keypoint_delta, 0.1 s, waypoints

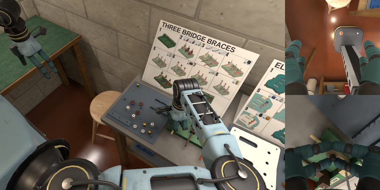R 149 663 346, 0 100 -1, -21 1 98, 0, tips 19 -6 108, 19 6 107, -19 10 109, -19 -10 109. L -392 506 500, 0 100 0, 86 0 -52, 112, tips 19 66 131, 19 -66 131, -19 -66 131, -19 66 131. Base. Camera 1553, 2 81 59, 100 -2 0

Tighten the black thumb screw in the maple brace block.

R502501494509499499492499502t500495501i500505501m500501499r500499499 L500500500500500500500500500 B500500500
